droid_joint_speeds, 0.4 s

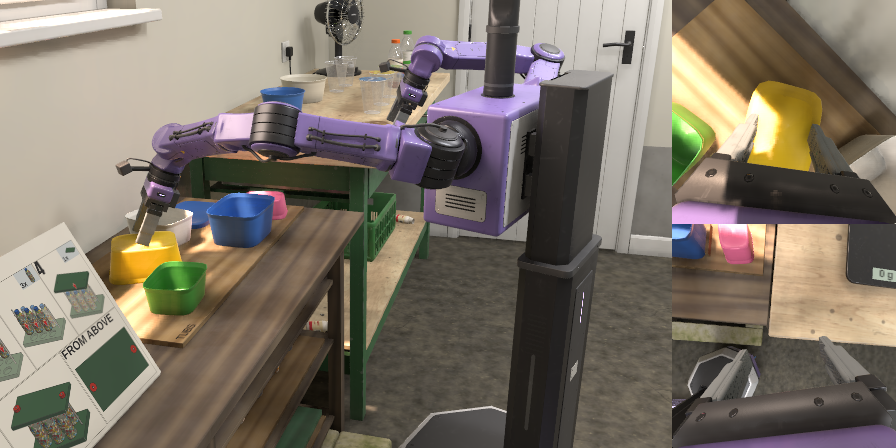R joints 150 75 50 133 69 91 -6, 437 -249 982, 41 9 -91, 54 -83 17, 94. L joints 108 41 51 62 69 77 54, 672 440 842, 24 34 -91, 81 -59 0, 70. Torso joints 644. Base. Camera -513 1414 1411, 53 -77 -35, -83 -56 -1

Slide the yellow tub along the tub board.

[0.00, 0.00, 0.00, 0.00, 0.00, 0.00, 0.00, 0.00, 0.13, 0.08, 0.00, 0.49, -0.24, 0.21, 0.50, 0.26, 0.001, 0.000, 0.000, 0.000]
